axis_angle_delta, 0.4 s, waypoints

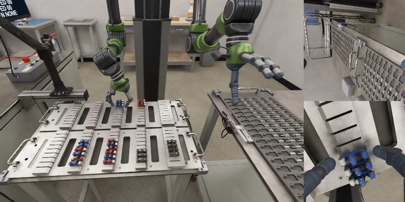R 389 -192 44, 0 -14 -99, -25 -96 13, 71, tips 0 -35 145, 12 33 149, -12 74 147. L 671 221 303, 88 0 -47, -47 0 -88, 126, tips 0 75 145, 12 -74 147, -12 -74 147. Base. Camera 987 -71 512, -79 6 -61, 6 100 2

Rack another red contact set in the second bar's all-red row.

right position: 0.0 0.0 0.5; gripper: 7.0; thumb: 0.0 0.0 0.0; index: 0.0 -0.2 -0.2; middle: 0.0 0.0 0.0
left position: 0.0 0.0 0.0; index: 0.0 0.0 0.0; middle: 0.0 0.0 0.0
base: 0.0 0.0 0.0
